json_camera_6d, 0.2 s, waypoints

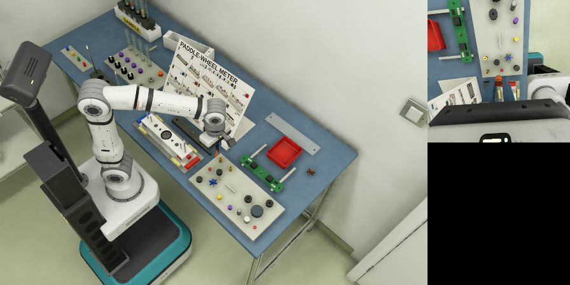R 6 27 1424, 1 57 82, -72 58 -39, 15. Base. Camera 1356, 0 -56 -83
{"arm": {"position": [0.006, 0.027, 1.424], "rotation": [0.694, 0.589, -0.413, -0.720, 0.576, -0.388], "gripper": 0.015}, "base": [0.000, 0.000, 0.000]}

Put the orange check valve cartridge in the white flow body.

{"arm": {"position": [-0.040, -0.008, 1.431], "rotation": [0.694, 0.594, -0.407, -0.720, 0.574, -0.389], "gripper": 0.011}, "base": [0.000, 0.000, 0.000]}
